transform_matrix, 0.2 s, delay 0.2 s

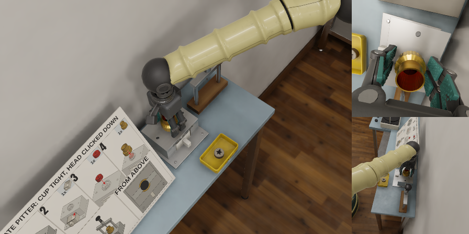R 714 260 93, 0 0 -100, 97 25 0, 62. Camera 160 470 1118, 47 -20 -86, -52 -85 -9
matrix: -0.252 0.968 0.000 0.714 0.968 0.252 -0.004 0.260 -0.004 -0.001 -1.000 0.093; gripper: 0.062

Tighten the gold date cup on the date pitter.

matrix: -0.435 0.901 0.001 0.714 0.901 0.435 -0.003 0.261 -0.003 -0.001 -1.000 0.094
